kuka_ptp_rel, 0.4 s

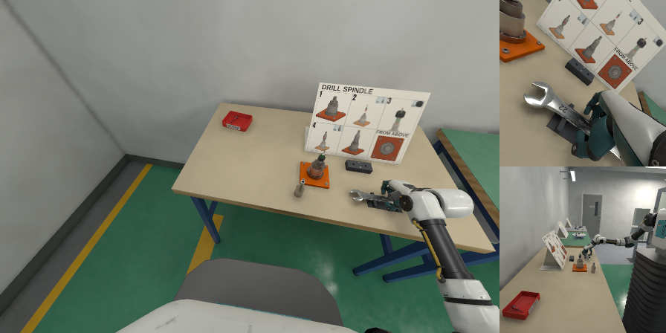R joints 2 44 99 39 -58 8, 472 -452 17, 4 0 -100, 100 -2 4, 20, tips 17 23 106, 17 71 108, 6 44 74, -10 40 66, -22 39 60. Torso joints 391. Base. Camera 73 5 628, 62 9 -78, 14 -99 -1

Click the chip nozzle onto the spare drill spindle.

PTP_REL {A1 -0.36, A2 1.79, A3 2.00, A4 0.81, A5 -1.00, A6 1.77}
GRIP(19.8)
